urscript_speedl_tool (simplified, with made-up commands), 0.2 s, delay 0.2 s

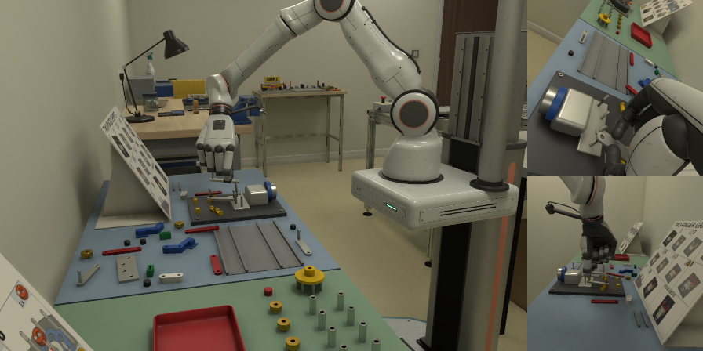R -111 379 1263, 1 100 2, -4 2 -100, 1, tips 25 50 155, 26 81 157, 9 64 89, -15 61 80, -31 59 72. Base. Camera 1264, -1 28 96, 100 2 0

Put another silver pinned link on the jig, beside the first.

speedl(in_tool([0.001, -0.002, 0.001, 0.00, 0.00, 0.00]), a=5)
rq_move(254)
set_thumb([0.000, 0.000, 0.000])
set_index([0.000, 0.000, 0.000])
set_middle([0.000, 0.000, 0.000])
set_ring([0.000, 0.000, 0.000])
set_little([0.000, 0.000, 0.000])
set_base([0.000, 0.000, 0.00])
